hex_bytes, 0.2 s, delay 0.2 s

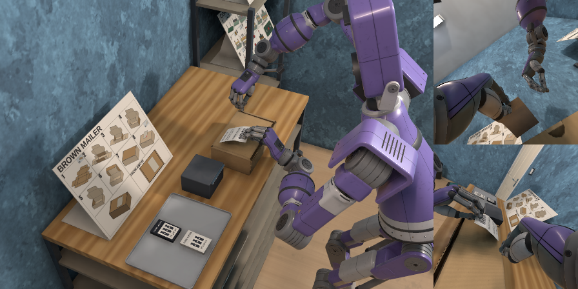R 91 1088 1370, -9 99 -8, -76 -12 -64, 0, tips 15 48 122, 22 50 125, 6 48 124, -12 51 121. L 110 1105 1240, -88 17 45, 15 99 -8, 0, tips 15 -42 123, 20 -53 125, 4 -52 125, -12 -49 121. Base. Camera 2067, 0 68 73, 100 0 0

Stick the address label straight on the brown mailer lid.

800800800800800800FFF80080080080080080080080080080080080091781181983180781AFFF800800800800800800800800800800800800800800800
